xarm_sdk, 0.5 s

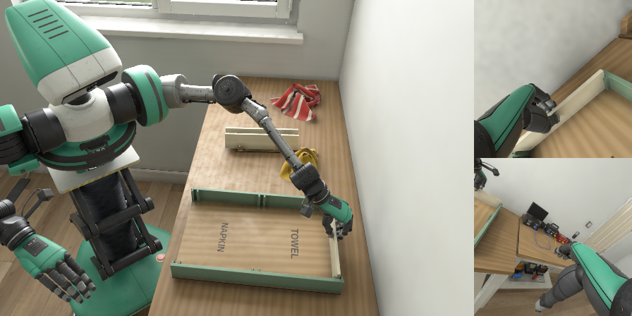R 539 -206 203, 36 15 -92, 85 36 39, 96, tips 15 -12 123, 21 106 124, 4 106 125, -13 107 122, -28 104 102. L 716 452 67, 3 0 -100, -76 -65 -3, 1, tips 15 -39 124, 21 -56 125, 4 -55 125, -13 -53 121, -27 -51 108. Base. Camera 1125 -187 975, -61 44 -66, 58 82 0
right.set_servo_cartesian([538.6, -205.9, 202.6, 157.1, -0.1, 113.0])
right.set_gripper_position(850)
right.move_thumb(15.0, -12.0, 123.1)
right.move_index(21.1, 105.7, 124.2)
right.move_middle(4.0, 106.3, 125.3)
right.move_ring(-12.5, 106.8, 121.6)
right.move_little(-28.2, 104.4, 102.2)
left.set_servo_cartesian([716.0, 452.3, 66.7, -178.4, -1.1, -49.5])
left.set_gripper_position(10)
left.move_thumb(15.1, -39.4, 124.0)
left.move_index(20.7, -56.3, 125.4)
left.move_middle(4.2, -54.9, 125.1)
left.move_ring(-12.7, -53.2, 121.3)
left.move_little(-27.0, -51.3, 108.4)
base.move(0.0, 0.0, 0.0)

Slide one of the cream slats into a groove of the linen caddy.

right.set_servo_cartesian([539.2, -205.5, 202.8, 157.1, -0.1, 113.0])
right.move_thumb(14.9, -11.9, 123.1)
right.move_index(21.1, 105.6, 124.3)
right.move_middle(3.9, 106.2, 125.3)
right.move_ring(-12.6, 106.7, 121.6)
right.move_little(-28.2, 104.3, 102.2)
left.set_servo_cartesian([715.6, 453.0, 71.0, -178.5, -1.1, -49.5])
left.set_gripper_position(0)
left.move_thumb(12.9, -75.1, 104.7)
left.move_index(19.6, -31.5, 112.7)
left.move_middle(4.8, -45.5, 120.3)
left.move_ring(-12.2, -50.3, 120.1)
left.move_little(-25.6, -49.4, 107.6)
base.move(-0.1, 0.1, 0.0)
